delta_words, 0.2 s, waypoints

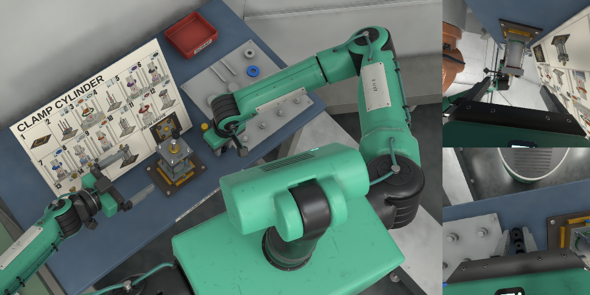R 59 1424 666, -1 100 -1, -78 -1 -63, 29. L -167 1298 536, 72 21 66, -67 0 74, 110. Base. Camera 1436, 4 91 42, 100 -4 0

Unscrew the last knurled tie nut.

R right 2 up 15 near 1 tipaway 0 open 4 L right 0 tipaway 0 B500501500
